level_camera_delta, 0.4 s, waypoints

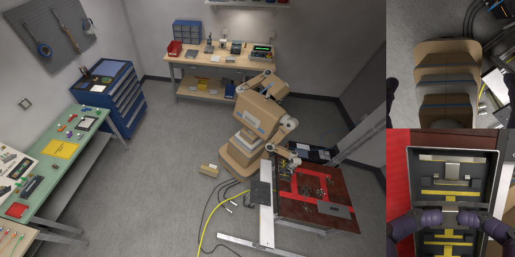R 845 1631 706, 0 100 -1, -97 0 24, 13, tips 0 -16 130, 0 14 130. L 815 1335 1282, 0 100 0, 61 0 -79, 126, tips 0 75 146, 0 -74 147. Base. Camera 1673, -3 78 62, 100 4 0

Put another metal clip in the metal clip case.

R500516500500501500487t500503499i500495497 L500500500 B500500500
